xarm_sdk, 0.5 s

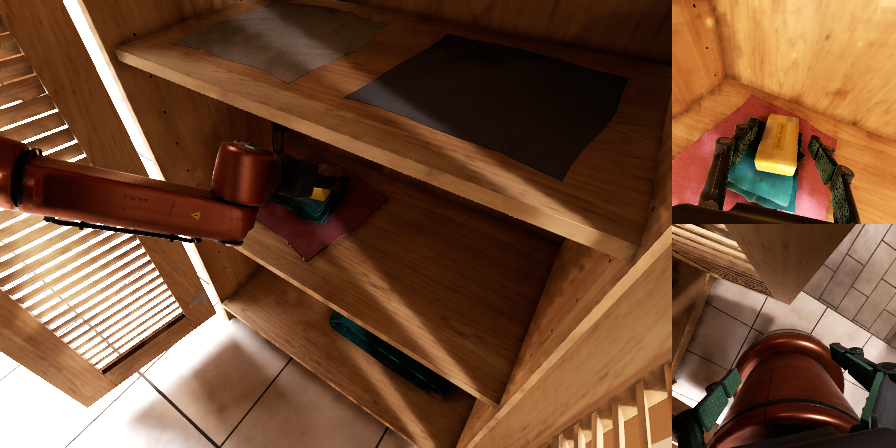R 267 -54 20, 0 0 -100, 0 -100 0, 138. L 406 661 65, 47 64 -62, 80 -59 0, 86. Camera 346 69 550, 10 68 -73, 99 -17 -2
right.set_servo_cartesian([266.8, -53.7, 20.2, -180.0, 0.2, 0.0])
right.set_gripper_position(850)
left.set_servo_cartesian([406.1, 661.5, 65.4, -179.7, -52.0, 53.3])
left.set_gripper_position(532)

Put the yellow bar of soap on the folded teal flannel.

right.set_servo_cartesian([266.7, -53.8, 20.2, -179.9, 0.2, 0.0])
left.set_servo_cartesian([390.9, 633.3, 91.1, -180.0, -57.5, 54.1])
